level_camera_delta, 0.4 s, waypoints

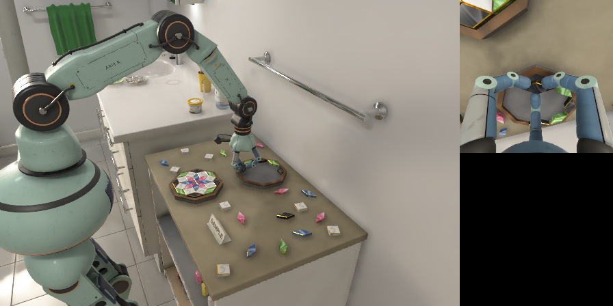R 40 698 1078, 0 100 0, 53 0 85, 22, tips 0 -19 132, 16 8 132, -18 9 132. Base. Camera 732, 0 51 86, 100 1 0

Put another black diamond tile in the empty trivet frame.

R500508499500497500485t500501499i495500497m507497496 B500500500
